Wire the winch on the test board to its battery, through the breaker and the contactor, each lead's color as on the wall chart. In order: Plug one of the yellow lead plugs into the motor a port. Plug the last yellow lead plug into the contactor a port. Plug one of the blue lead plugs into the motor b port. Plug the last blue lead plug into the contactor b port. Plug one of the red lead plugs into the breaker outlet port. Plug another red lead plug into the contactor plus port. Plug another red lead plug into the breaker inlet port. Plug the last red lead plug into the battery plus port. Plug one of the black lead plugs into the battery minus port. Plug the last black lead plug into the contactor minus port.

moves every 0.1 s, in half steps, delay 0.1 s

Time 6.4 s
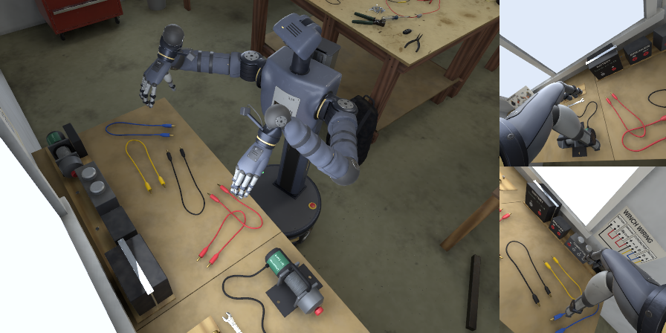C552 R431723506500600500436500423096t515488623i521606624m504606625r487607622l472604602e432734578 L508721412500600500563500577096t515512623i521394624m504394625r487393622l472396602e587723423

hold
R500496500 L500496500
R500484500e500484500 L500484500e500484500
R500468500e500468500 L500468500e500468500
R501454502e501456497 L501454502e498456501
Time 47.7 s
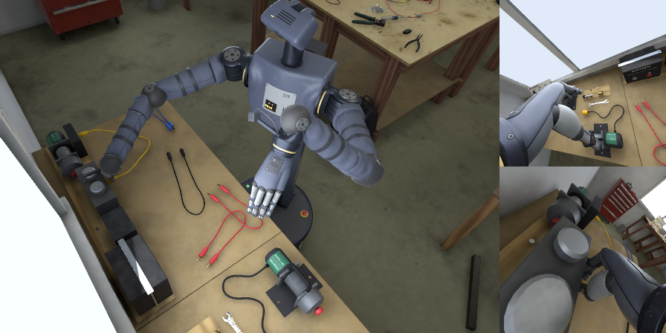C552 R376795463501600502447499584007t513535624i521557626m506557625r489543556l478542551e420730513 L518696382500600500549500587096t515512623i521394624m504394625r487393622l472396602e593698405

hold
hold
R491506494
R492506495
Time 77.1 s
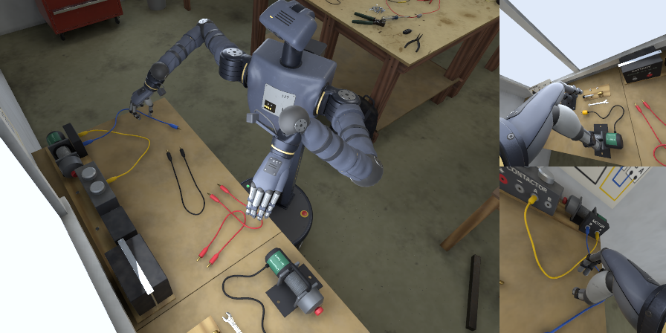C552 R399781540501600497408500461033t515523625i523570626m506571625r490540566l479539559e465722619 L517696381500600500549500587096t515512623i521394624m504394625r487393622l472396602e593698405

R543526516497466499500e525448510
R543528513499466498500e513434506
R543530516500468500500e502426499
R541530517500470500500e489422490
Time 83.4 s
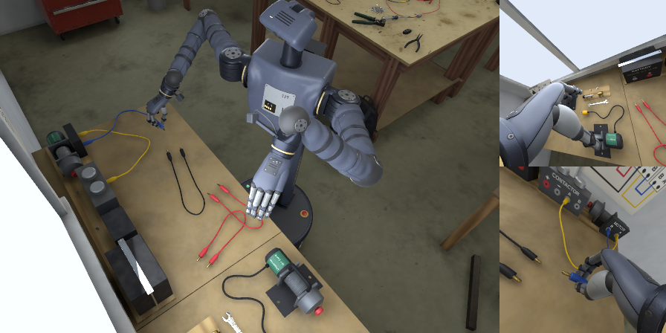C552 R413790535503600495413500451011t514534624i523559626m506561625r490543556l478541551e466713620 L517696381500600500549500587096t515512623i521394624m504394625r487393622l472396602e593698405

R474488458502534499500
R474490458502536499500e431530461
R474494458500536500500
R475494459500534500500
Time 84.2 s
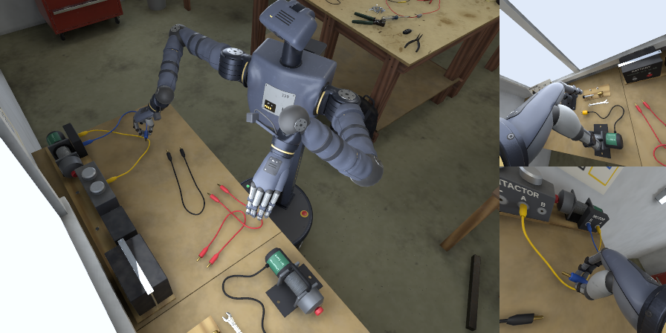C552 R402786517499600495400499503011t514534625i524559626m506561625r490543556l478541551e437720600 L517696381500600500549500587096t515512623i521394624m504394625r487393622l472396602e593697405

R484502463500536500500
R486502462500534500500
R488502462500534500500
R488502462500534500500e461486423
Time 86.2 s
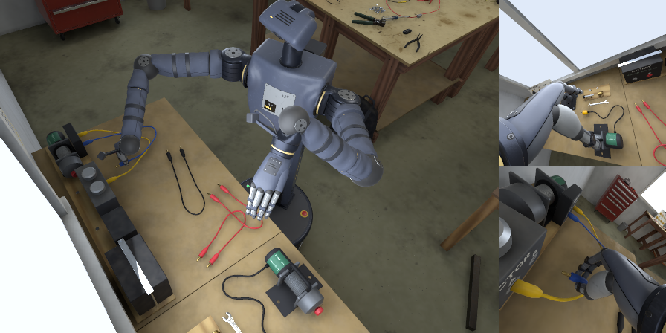C552 R384796485495600497448500585011t515534625i525559626m506561625r490543556l478541551e413714536 L517696381500600500549500587096t515512623i521394624m504394625r487393622l472396602e593698405

hold
R495498496
R490500492500502500500
R484502486
R478502483502502499500t505517494i497489496m500492496
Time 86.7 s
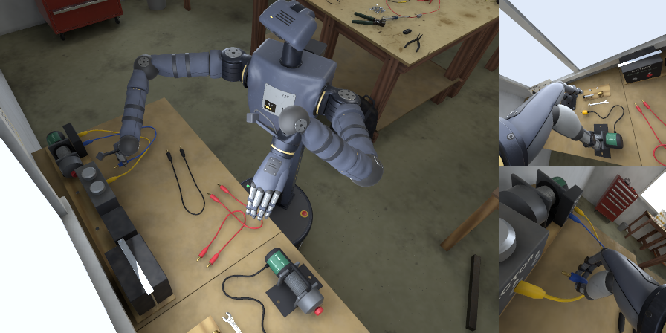C552 R383796484495600497448500585011t515534625i525559626m506561625r490543556l478541551e413714535 L517696381500600500549500587096t515512623i521394624m504394625r487393622l472396602e593698405

R476502480
R476500480500502500500
R476498480500502500500
R476498480
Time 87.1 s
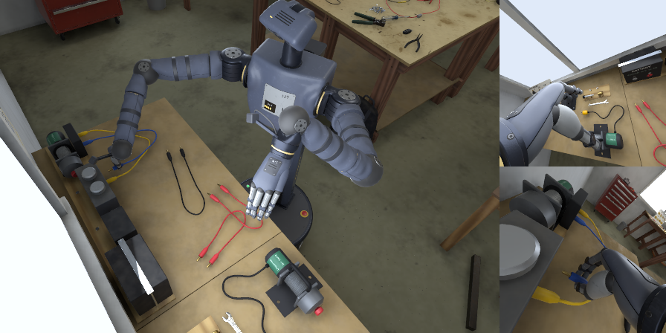C552 R378796480496600498449499586011t516534625i524559626m506560625r490543556l478541551e414715529 L517696381500600500549500587096t515512623i521394624m504394625r487393622l472396602e593698405

R483498485
R490500492
hold
hold
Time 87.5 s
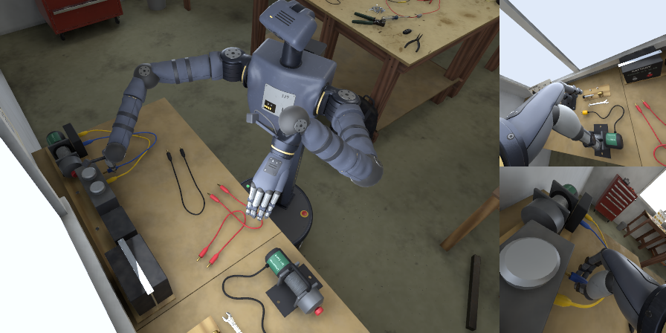C552 R374796477496600498450499586011t516534625i524559626m506560625r490543556l478541551e415716525 L517696381500600500549500587096t515512623i521394624m504394625r487393622l472396602e593698405

R500498500t503517494i498490496m500494497
hold
hold
hold
R497500499
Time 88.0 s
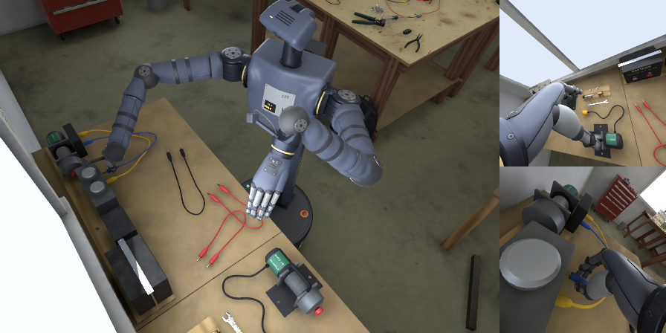C552 R374796477496600498450499586011t516534625i523559625m507560625r490543556l478541551e415716524 L517696381500600500549500587096t515512623i521394624m504394625r487393622l472396602e593698405

R496498498
R495500496
R492500495
R492500495
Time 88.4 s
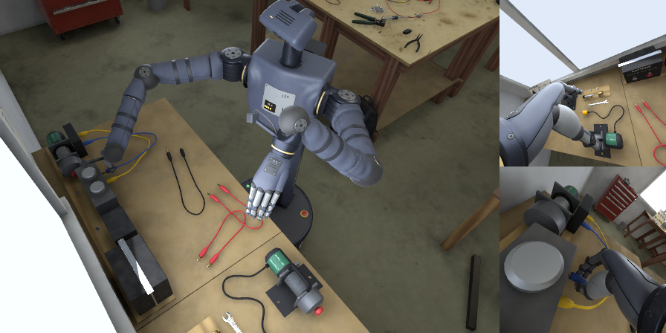C552 R373796476496600498450499586011t516534625i523559625m507560625r490543556l478541551e415716524 L517696381500600500549500587096t515512623i521394624m504394625r487393622l472396602e593698405

R495500496
R495500496
hold
R497498499
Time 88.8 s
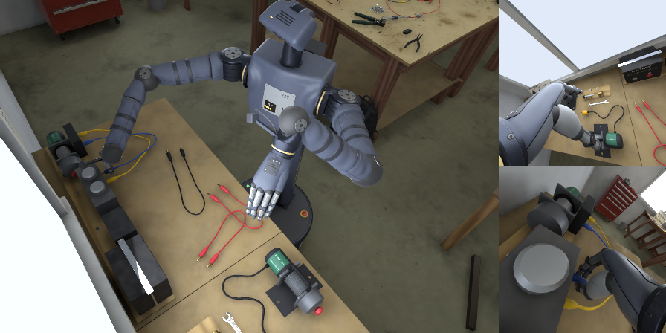C552 R371796475496600498450499586011t515534624i523559625m507560625r490543556l478541551e415717522 L517696381500600500549500587096t515512623i521394624m504394625r487393622l472396602e593698405

hold
R499500498
hold
Rt503521493i498488496m499492497
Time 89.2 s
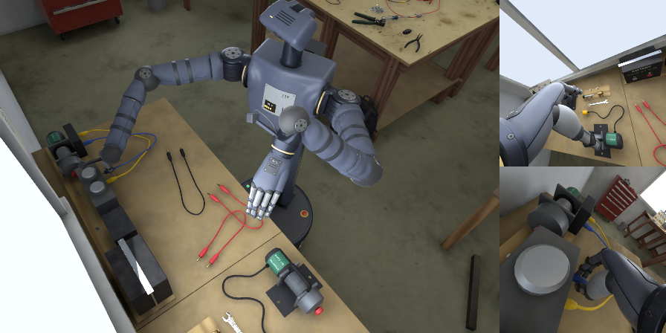C552 R371796475496600498450499586011t515534624i523559625m507560625r490543556l478541551e415717522 L517696381500600500549500587096t515512623i521394624m504394625r487393622l472396602e593698405

R496498498t504530487i497483494m499487495l500500501
R495498496t505532485i497482493m499486494
R494500494496500498500t506532485m499485493
R491500494493498497500
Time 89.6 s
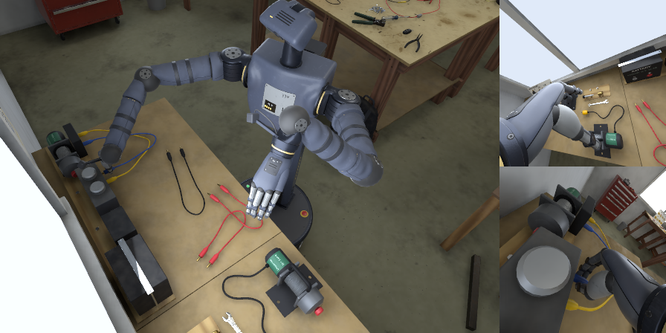C552 R371796475496600498450500586010t514535624i523559626m507561625r490543556l478541551e416717521 L517696381500600500549500587096t515512623i521394624m504394625r487393622l472396602e593698405

R487500494489494497500
R488500496488494496500
R492498495494496499500
R493498493500498504500
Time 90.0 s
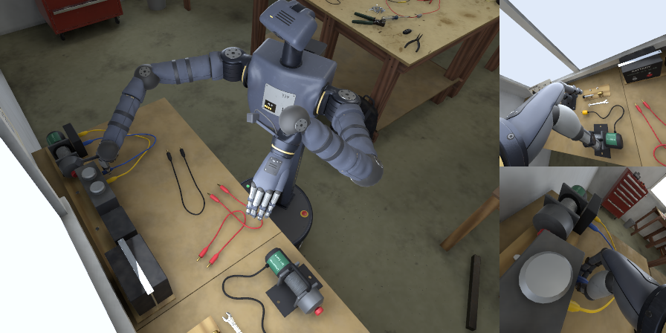C552 R369796474499600491447507585010t513535624i523559626m506561625r490543556l478541551e415717524 L517696381500600500549500587096t515512623i521394624m504394625r487393622l472396602e593698405

R493500488507498507500
R492500486511498510500
R493500488511500510500
R493500488510500508500
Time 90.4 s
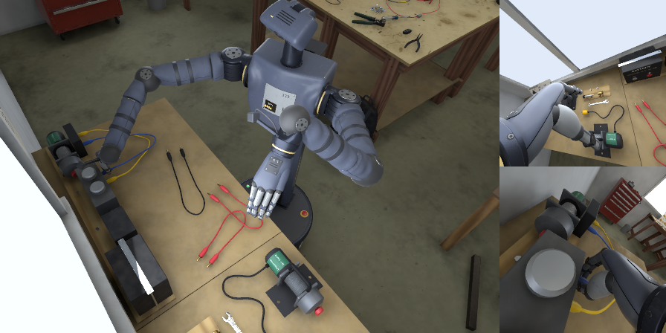C552 R369796473494600498446499584010t513535624i522559626m506561625r490543556l478541551e416717521 L518696381500600500549500587096t515512623i521394624m504394625r487393622l472396602e593698405

R490500487503498505500
R488500489496498500500
R489500493492500495500
R491500494492500495500t508532486l500500499
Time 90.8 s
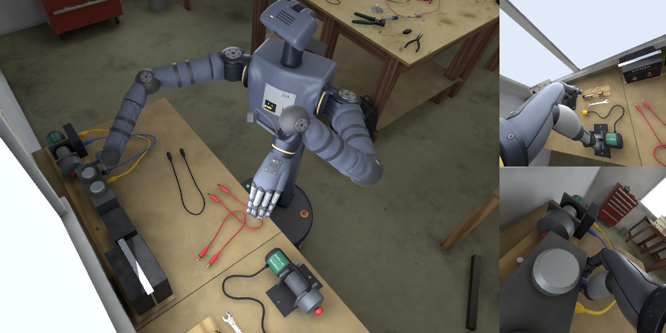C552 R368796473493600499447497584010t513535624i522559626m506561625r490543556l478541551e416718518 L518696381500600500549500587096t515512623i521394624m504394625r487393622l472396602e593698405

hold
hold
R493500493
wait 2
R494500494
Rt509532485
R497502495
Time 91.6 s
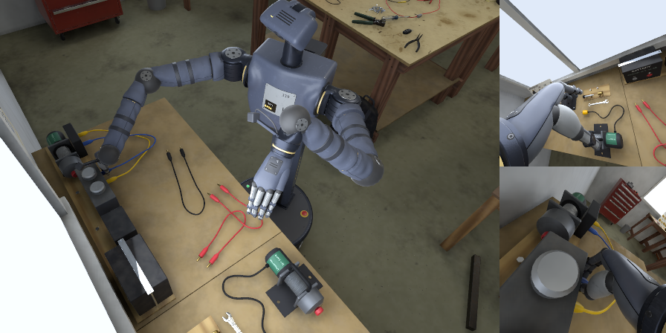C552 R368796473494600497447499585010t513535624i522559626m506561625r490543556l478541551e416717520 L518696381500600500549500587096t515512623i521394624m504394625r487393622l472396602e593698405

R498500497
R499500498
R502500499
R503500501
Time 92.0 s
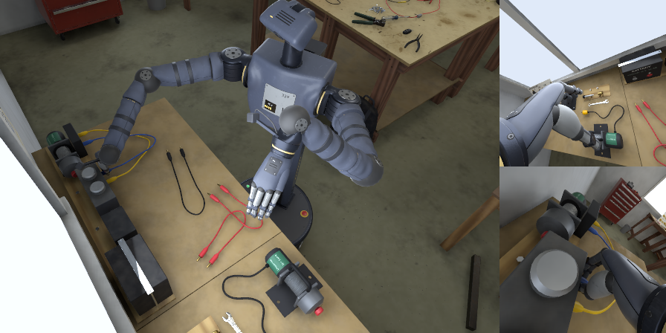C552 R368796473494600497446499584010t514535624i522559626m506560625r490543556l478541551e416717520 L517696381500600500549500587096t515512623i521394624m504394625r487393622l472396602e593698405

R503500501
R503500501
hold
hold
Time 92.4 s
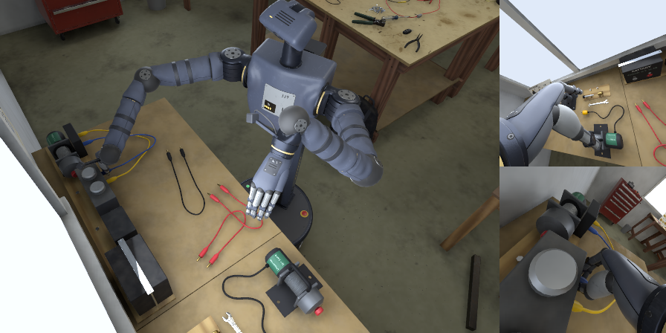C552 R368796473494600496446500584010t515535625i523559626m506560625r490543556l478541551e416717521 L517696381500600500549500587096t515512623i521394624m504394625r487393622l472396602e593698405

Rt503517495i499490497m499492497
Rt499500500i500499500m500499500
Rt500499500i500501500m500501500
Rt500498500i499503500m500503500
Rt500497499i499504499m500504499
Rt500492499i500508499m500508499r500499502l500499501
Rt500492500m500507500r500496504l501498505
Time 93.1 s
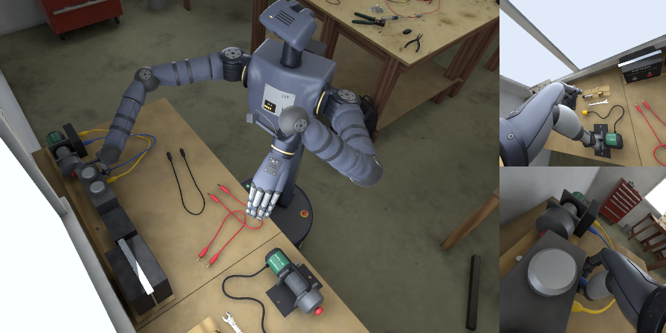C552 R369796473494600496446500584016t515532625i523563626m506564625r490543556l478541551e416717521 L517696381500600500549500587096t515512623i521394624m504394625r487393622l472396602e593698405

Rt500494500i501505500m500504500r500499505l501499504
Rt500498500r500499503
Rr500501504l501500504
hold
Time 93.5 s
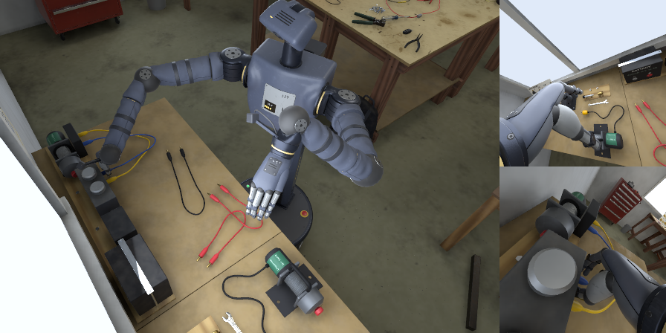C552 R369796473494600496446500584030t515524624i523569625m506570625r490541560l478540555e416717521 L517696381500600500549500587096t515512623i521394624m504394625r487393622l472396602e593698405

Rr500501503l500499504
R500496500r500500502l500500502
R501488502
R503478501r500499501e499482506
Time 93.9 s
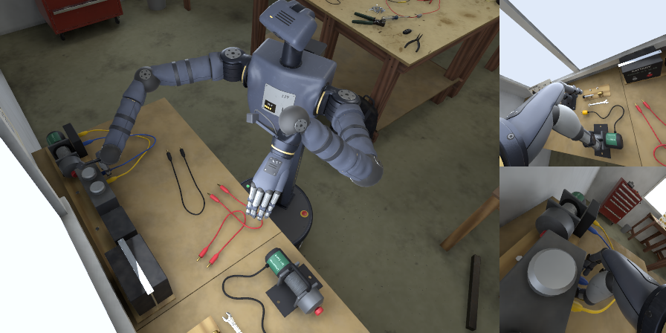C552 R369796473494600496446500584030t515524624i523569625m506570625r490542564l479539559e416717521 L517696381500600500549500587096t515512623i521394624m504394625r487393622l472396602e593698405

R504470502r500499501
R506466506
R507466507
R506472506
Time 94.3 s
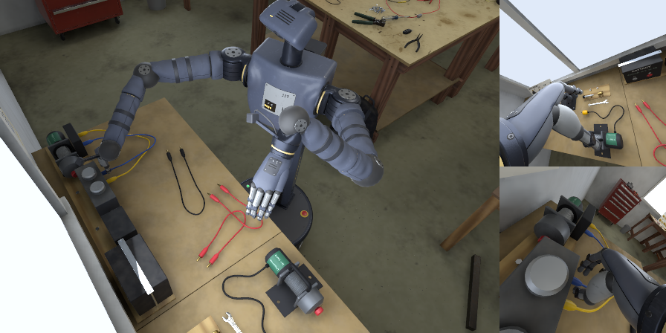C552 R369790474494600496446500584030t515524624i523570625m506570625r490540566l479539559e415713523 L517696381500600500549500587096t515512623i521394624m504394625r487393622l472396602e593697405

R505480504
R502490503
hold
hold
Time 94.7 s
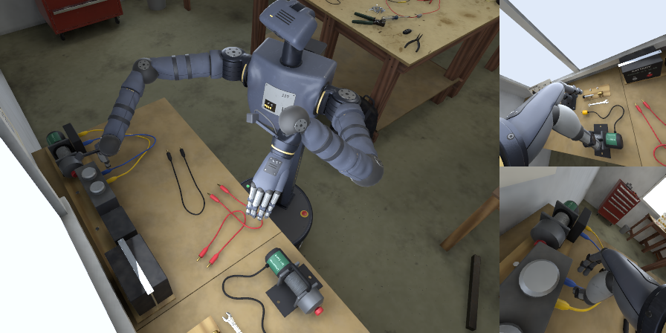C552 R370785475494600496446500584030t515524624i523570625m506570625r490540566l479539559e414711526 L517696381500600500549500587096t515512623i521394624m504394625r487393622l472396602e593697405

R506498501500504500500
R513498506500508500500
R518498514500512500500
R524498523500518500500
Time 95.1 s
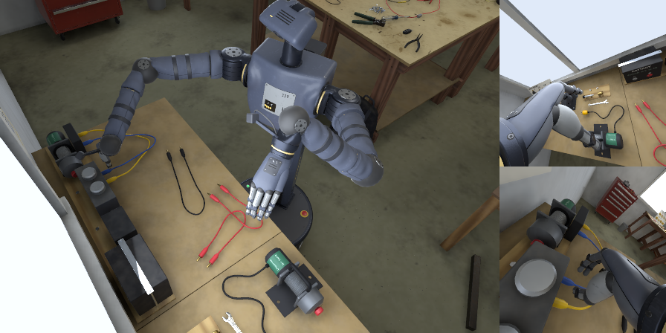C552 R372785476494600497450500587030t515524624i523570625m506570625r490540566l479539559e414711526 L517696381500600500549500587096t515512623i521394624m504394625r487393622l472396602e593697405

R531498528499526498500
R537498533499530498500
R542498537500534500500
R545496538502536499500
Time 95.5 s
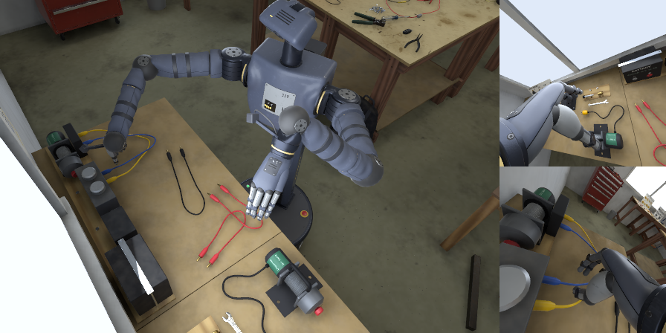C552 R379784482493600497468500595030t515524624i523570625m506570625r490540566l479539559e414711530 L517696381500600500549500587096t515512623i521394624m504394625r487393622l472396602e593697405

R545494538501536497500
R543494539501536497500
R543496539502536499500
R545496538500536500500
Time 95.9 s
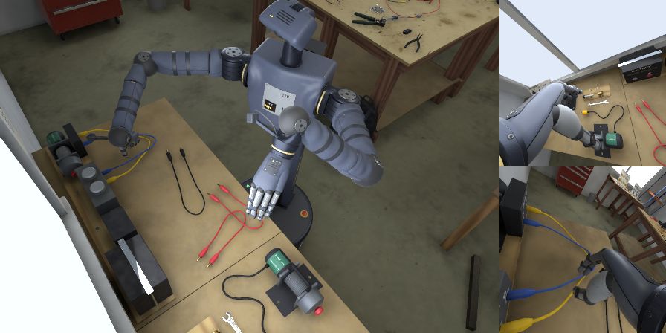C552 R389783491493600500496500600030t515524624i523570625m506570625r490540566l479539559e413711537 L517696381500600500549500587096t515512623i521394624m504394625r487393622l472396602e593697405

R545496542499536498500
R546496544501536497500
R544494544501536497500
R541492543499536498500
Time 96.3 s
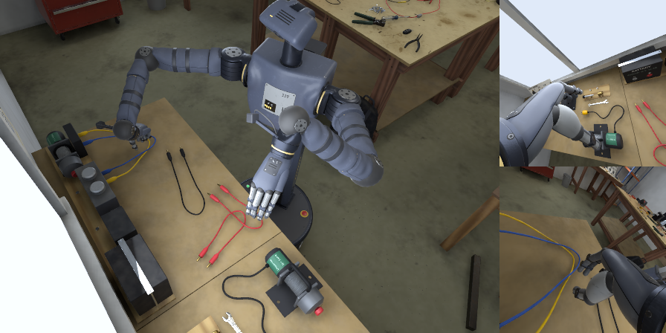C552 R400782500494600501523500597030t515524624i523570625m506570625r490540566l479539559e413712546 L517696381500600500549500587096t515512623i521394624m504394625r487393622l472396602e593697405

R543494542499536498500
R543498542501536497500
R543496542502536499500
R544494541500536500500
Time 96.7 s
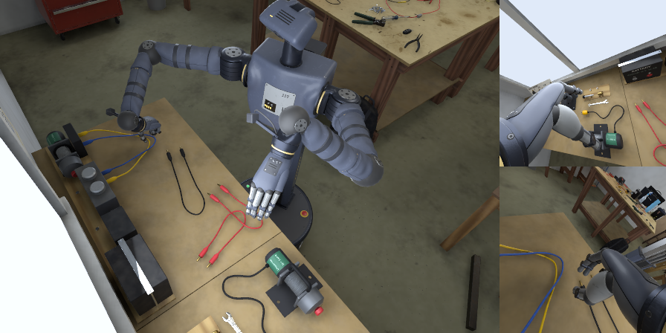C552 R409781510495600503549500587030t515524624i523570625m506570625r490540566l479539559e414712556 L517696381500600500549500587096t515512623i521394624m504394625r487393622l472396602e593697405

R546496540499536498500
R543496539501536497500
R542498540501536497500
R542498540499536498500
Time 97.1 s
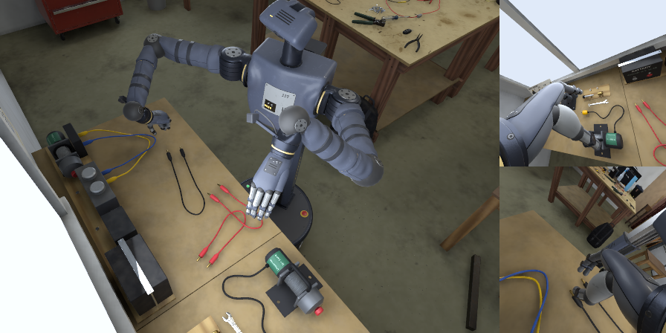C552 R419780519496600504571500570030t515524624i523570625m506570625r490540566l479539559e417713568 L517696381500600500549500587096t515512623i521394624m504394625r487393622l472396602e593697405

R539498537499534498500
R536498534500530500500e525508551
R531498528502524499500
R525496522501520497500
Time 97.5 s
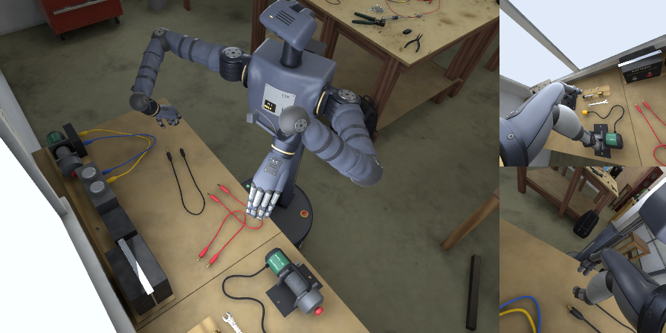C552 R427780527497600505586500551030t515524624i523570625m506570625r490540566l479539559e422713581 L517696381500600500549500587096t515512623i521394624m504394625r487393622l472396602e593698405

R517498515499514498500
R510500508
R504500502500502500500
hold
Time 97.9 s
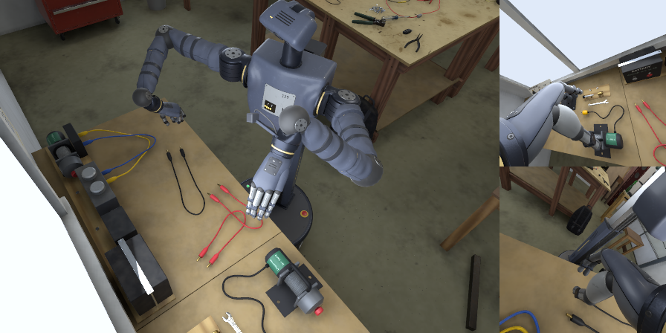C552 R431779529498600505590500543030t515524624i523570625m506570625r490540566l479539559e425714586 L517696381500600500549500587096t515512623i521394624m504394625r487393622l472396602e592698405

R500500500
hold
hold
B500500505
B500500515
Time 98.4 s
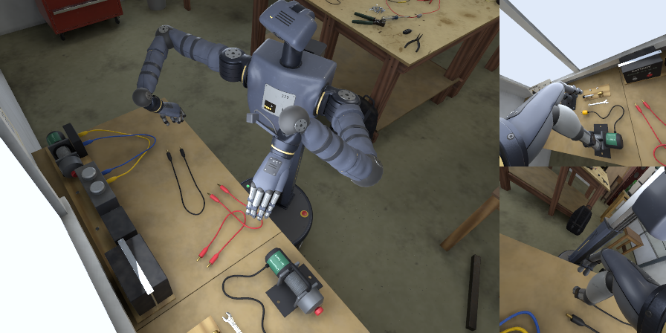C552 R431779529498600505590500543030t515524624i523570625m506570625r490540566l479539559e425714586 L517696381500600500549500587096t515512623i521394624m504394625r487393622l472396602e592698405

B500500527
L503500498 B500500536
R502498496 L506500499 B500500545
B500500554
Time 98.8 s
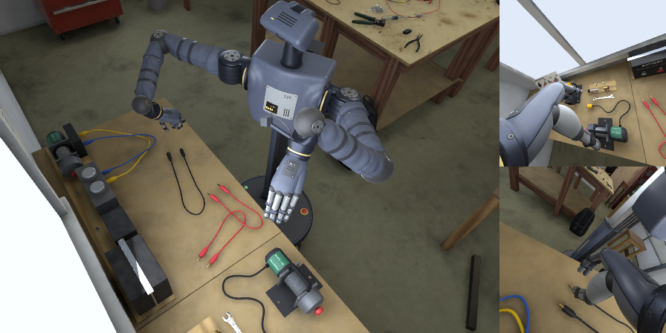C552 R431780518498600504586500551030t515524624i523570625m506570625r490540566l479539559e422714577 L531696379500600500541500591096t515512623i521394624m504394625r487393622l472396602e601698409

B500500561
L502500499 B500500567
R502500499 B500500571
L503500501 B501500575
